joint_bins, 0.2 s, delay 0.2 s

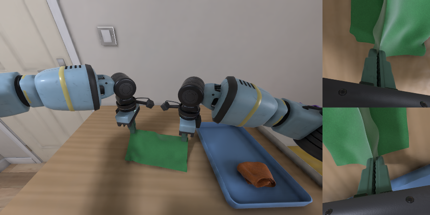R joints 129 25 -84 94 89 -97 -10, 554 -92 841, 7 -1 -100, 98 -20 7, 2. L joints 145 24 -108 85 106 -79 -43, 597 123 842, 6 -1 -100, -98 16 -6, 2. Torso joints 253. Base. Head 0 32. Camera 249 0 1175, 85 0 -53, 0 -100 0

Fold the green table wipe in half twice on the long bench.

138 128 133 129 123 125 122 2 138 131 133 135 121 128 138 2 128 128 128 128 128 128
